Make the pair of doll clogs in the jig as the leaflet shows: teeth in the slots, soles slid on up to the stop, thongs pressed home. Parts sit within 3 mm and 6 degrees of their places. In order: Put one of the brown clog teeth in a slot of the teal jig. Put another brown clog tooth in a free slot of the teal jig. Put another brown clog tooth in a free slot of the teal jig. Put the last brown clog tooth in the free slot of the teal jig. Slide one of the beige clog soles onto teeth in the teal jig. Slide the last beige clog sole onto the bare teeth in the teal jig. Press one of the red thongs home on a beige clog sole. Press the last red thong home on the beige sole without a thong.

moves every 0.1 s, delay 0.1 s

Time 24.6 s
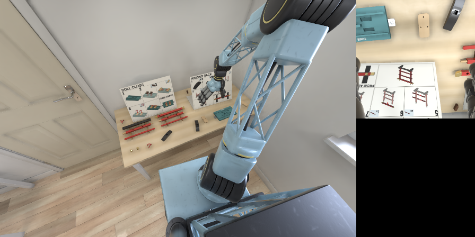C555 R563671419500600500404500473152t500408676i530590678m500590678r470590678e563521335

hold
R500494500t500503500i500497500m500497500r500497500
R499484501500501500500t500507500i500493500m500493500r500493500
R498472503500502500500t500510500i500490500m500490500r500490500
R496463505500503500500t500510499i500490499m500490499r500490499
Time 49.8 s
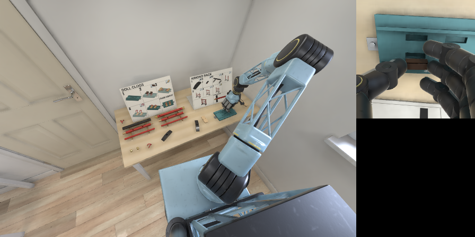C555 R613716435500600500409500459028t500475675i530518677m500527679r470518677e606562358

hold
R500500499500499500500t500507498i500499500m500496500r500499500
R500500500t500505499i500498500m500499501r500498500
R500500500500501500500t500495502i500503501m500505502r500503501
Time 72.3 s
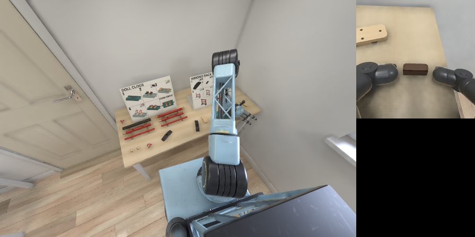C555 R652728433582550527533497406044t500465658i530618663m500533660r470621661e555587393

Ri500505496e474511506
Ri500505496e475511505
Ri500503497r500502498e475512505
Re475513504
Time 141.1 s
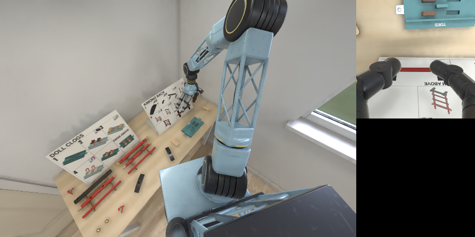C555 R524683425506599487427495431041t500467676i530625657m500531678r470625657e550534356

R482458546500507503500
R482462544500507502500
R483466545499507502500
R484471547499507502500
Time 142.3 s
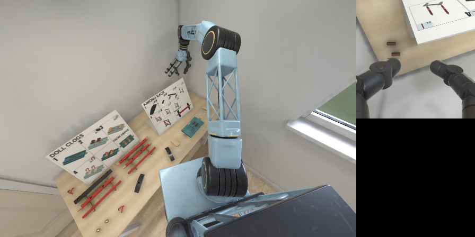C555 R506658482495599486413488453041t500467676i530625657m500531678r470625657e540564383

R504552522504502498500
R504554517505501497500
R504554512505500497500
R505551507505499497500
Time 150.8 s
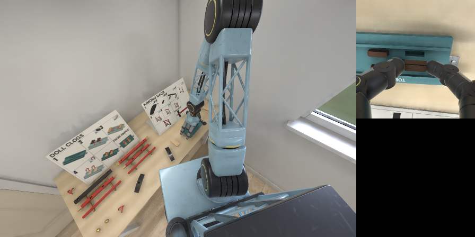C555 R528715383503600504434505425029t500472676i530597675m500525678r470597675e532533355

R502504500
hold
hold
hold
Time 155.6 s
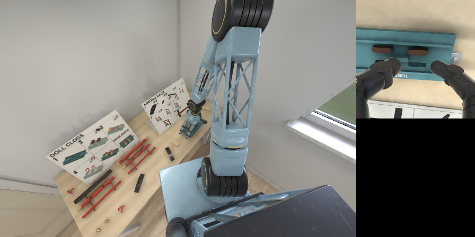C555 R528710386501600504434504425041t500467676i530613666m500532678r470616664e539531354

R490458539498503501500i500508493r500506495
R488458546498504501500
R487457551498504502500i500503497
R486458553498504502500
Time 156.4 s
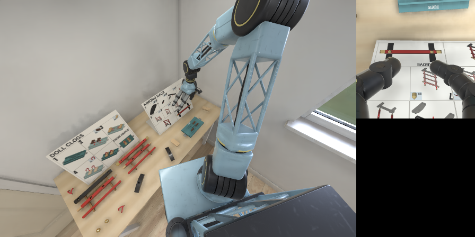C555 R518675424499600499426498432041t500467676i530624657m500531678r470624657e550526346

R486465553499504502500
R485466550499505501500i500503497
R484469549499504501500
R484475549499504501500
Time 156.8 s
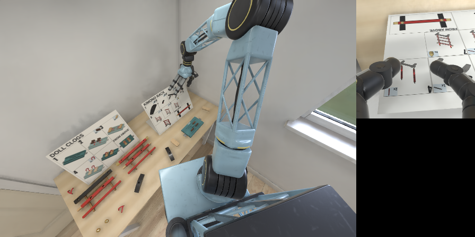C555 R511660445496600497422495437041t500467676i530622659m500531678r470624657e550531353

R486479550500504501500
R487486550500504501500
R489496549500503500500
R492507546500503500500
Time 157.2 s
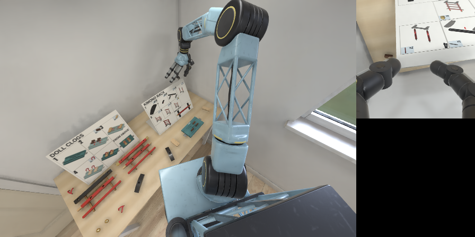C555 R506651465495600495419493442041t500467676i530622659m500531678r470624657e546541364

R494518543501502499500
R497528538
R499537532502500499500
R501543527502500499500
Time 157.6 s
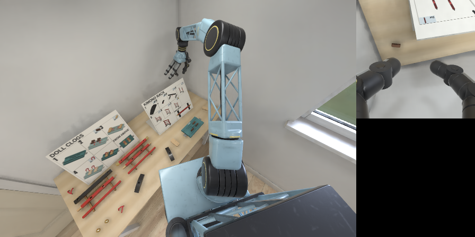C555 R504659482495600495418493443041t500467676i530622659m500531678r470624657e541557378

R503546522503500498500
R502549519
R502549517503500498500
R502549515503501497500
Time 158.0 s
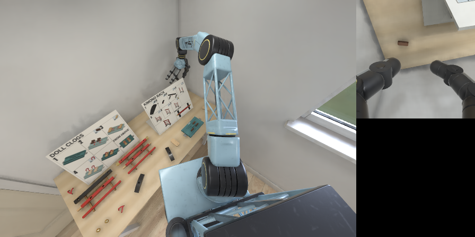C555 R505678491497600497418496443041t500467676i530622659m500531678r470624657e539571387

R501550512503501497500
R501549511502501497500
R502547512502501497500
R502542511503501498500
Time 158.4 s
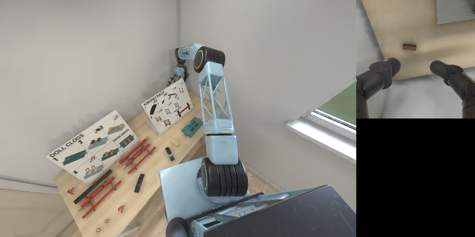C555 R505697497501600499417501444041t500467676i530622659m500531678r470624657e535584393

R500535508503501498500
R499527506502501498500
R499522505
R501516504501501499500
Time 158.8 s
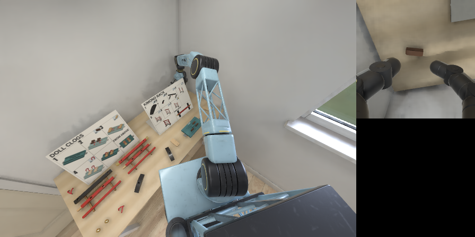C555 R505711500504600502416504446041t500467676i530622659m500531678r470624657e532595396

R501510502
R500505501
R500503500
hold
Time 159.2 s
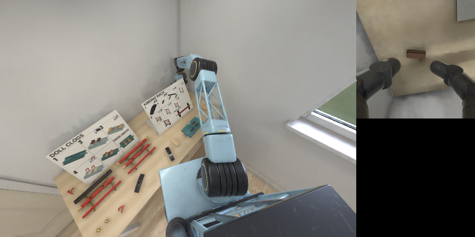C555 R506715501504600502416505446041t500467676i530622659m500531678r470624657e531599397

hold
hold
R500506499
R500513499501501500500
R500517499
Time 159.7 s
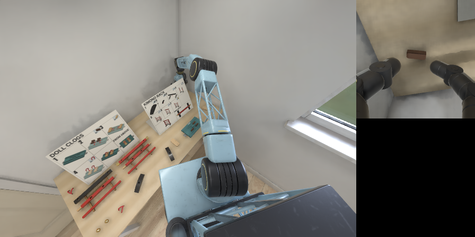C555 R506716501504600502416505446041t500467676i530622659m500531678r470624657e531600397

R500515500
R500512500
R500509499
hold
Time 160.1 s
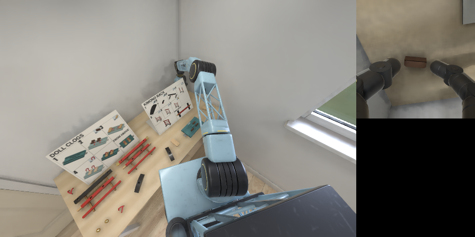C555 R506722501504600503415505447041t500467676i530622659m500531678r470624657e531603398

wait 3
R500500500
hold
hold
Rt500504500i500503498m500496500
Rt500507500m500493500
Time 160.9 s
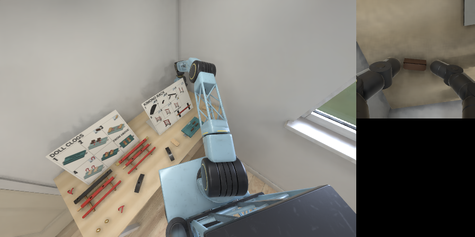C555 R506723500504600503415505447041t500467676i530622659m500531678r470624657e531603398

R500500501t500510500m500495500
Rt500505500m500495500
Rt500501499m500497499
Rt500502498i500497503m500492497r500498501
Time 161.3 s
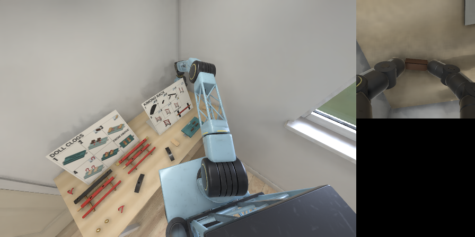C555 R506723501504600503415505447030t500473676i530624657m500527679r470624657e531604398

Rt500505498i500493506m500490497r500494505
Ri500493506r500493506
Ri500492506m500492498r500492506
Ri500492506r500492506
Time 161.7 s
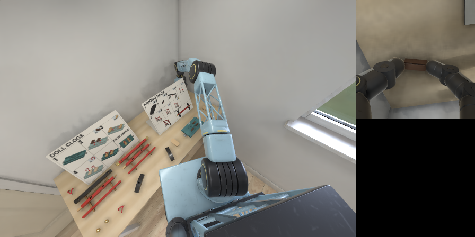C555 R506723501504600503415505447029t500472676i530619662m500525678r470620661e531604398

R500499500i500492506r500492506
R500497500i500492505r500492505
R499493499i500492505r500492505
R499488498i500493504
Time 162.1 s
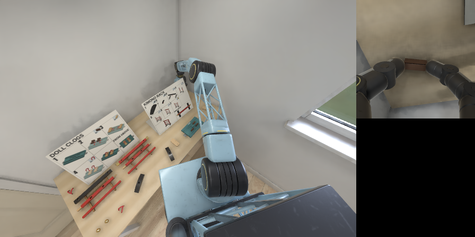C555 R506723501504600503415505447029t500472676i530610669m500525678r470610669e531604398

R499481498499499500500i500493504r500494503
R499475497
R499466496499498501500i500496502r500496502
R498458493499498502500i500497501r500496502
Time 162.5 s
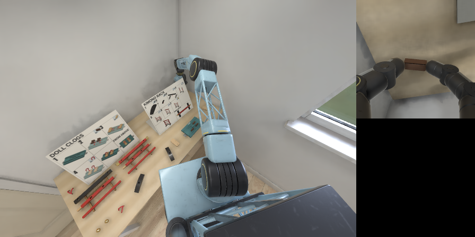C555 R505716500504600503416505446029t500472676i530601674m500525678r470602673e531598397

R498452492499498502500
R497451491498499502500
R496452490498499502500
R496453490
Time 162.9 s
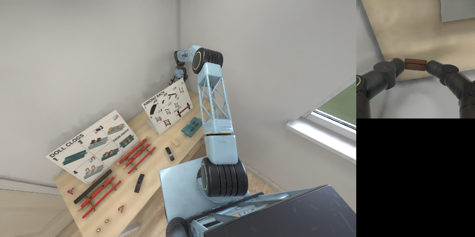C555 R504697497502600502417502444029t500472676i530598675m500525678r470598675e534584393

R496453488498499501500
R496452486
R497452482499499501500
R497453479
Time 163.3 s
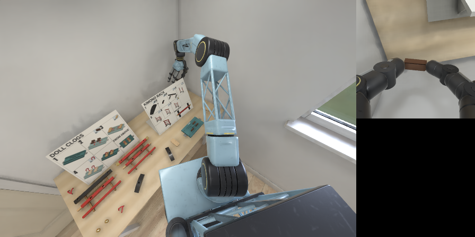C555 R502677492500600500418500443029t500472676i530598675m500525678r470598675e535571387

R497456475499499501500
R497462472
R498467466499498500500
R500473461499497500500
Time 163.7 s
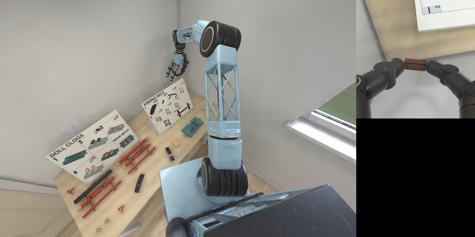C555 R501659481499600500419499442029t500472676i530598675m500525678r470598675e538555377

R503482457499496500500
R507492457500496500500
R510502456500495500500
R510510455499495500500
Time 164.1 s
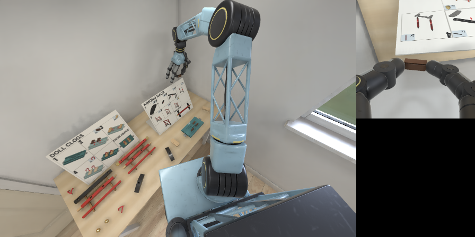C555 R502651464499600501422500438029t500472676i530598675m500525678r470598675e541539363

R510518455499496500500
R509524457499497499500
R510529456500496499500
R511533452500496499500
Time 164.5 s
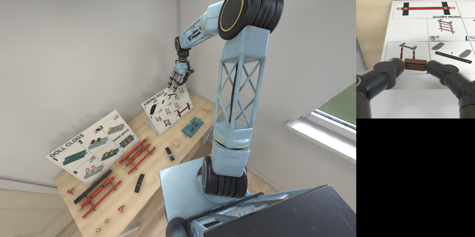C555 R506658446500600501426501433029t500472676i530598675m500525678r470598675e544530352

R513537449500496499500
R513541448500496499500
R512543450500496499500
R512542451500497499500
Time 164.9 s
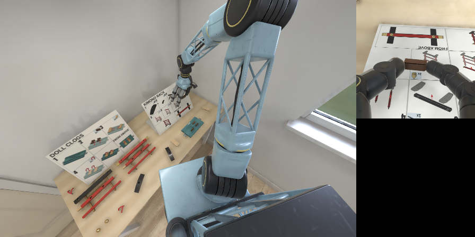C555 R511673425501600502430502429029t500472676i530598675m500525678r470598675e546526346

R512542453500497499500
R513545455500497499500
R512545458501497499500
R510541459501497499500
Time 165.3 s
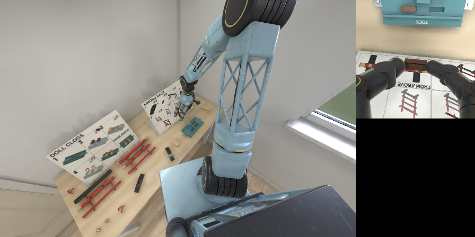C555 R517692405502600503433504425029t500473676i530598675m500525678r470598675e544526347

R508536465
R507534473500498499500
R506531482
R504525490
